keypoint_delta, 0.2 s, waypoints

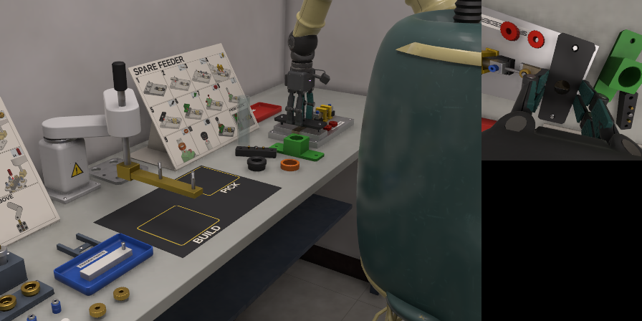R 180 527 1612, 0 100 0, -56 0 -83, 56. Base. Camera 1449, 0 38 92, 100 0 0

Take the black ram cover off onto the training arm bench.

R506456497497501487504501511 B500500500
